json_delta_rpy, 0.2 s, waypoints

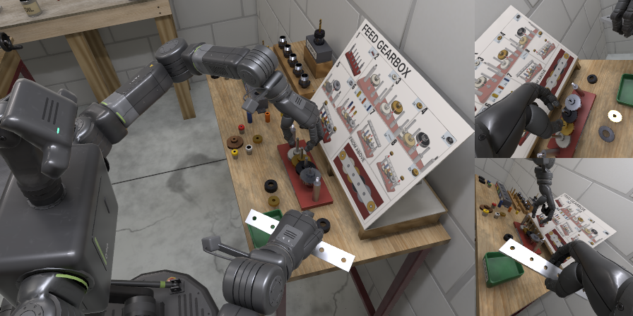R 508 -107 137, 25 28 -93, 62 69 37, 26, tips 14 25 124, 23 66 125, 6 67 125, -10 43 56, -22 42 51. L 581 144 139, 1 0 -100, -86 52 -1, 27, tips 15 -26 124, 24 -68 125, 6 -68 125, -10 -40 66, -21 -39 60. Base. Camera 404 -448 782, 2 67 -74, 98 -14 -10

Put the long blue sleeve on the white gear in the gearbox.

{"right": {"position": {"x": 0.0, "y": 0.5, "z": 0.9}, "grip": 0.12, "thumb": {"thumb_x": 2.2, "thumb_y": 24.9, "thumb_z": -7.9}, "index": {"index_x": -1.5, "index_y": -12.9, "index_z": -4.0}, "middle": {"middle_x": -0.4, "middle_y": -10.4, "middle_z": -3.4}, "ring": {"ring_x": -0.1, "ring_y": 0.3, "ring_z": -0.1}, "little": {"little_x": 0.4, "little_y": 0.0, "little_z": -0.1}}, "left": {"position": {"x": -13.3, "y": 43.1, "z": -0.4}, "rotation": {"roll": 0.1, "pitch": 0.5, "yaw": 0.7}, "thumb": {"thumb_x": 0.2, "thumb_y": -0.1, "thumb_z": 0.0}, "index": {"index_x": -0.1, "index_y": 0.6, "index_z": -0.1}, "middle": {"middle_x": 0.0, "middle_y": 0.5, "middle_z": -0.1}, "ring": {"ring_x": 0.0, "ring_y": 0.0, "ring_z": -0.2}, "little": {"little_x": 0.5, "little_y": -0.1, "little_z": -0.6}}, "base": {"forward": -0.1, "left": 0.0, "turn_left": 0.0}}
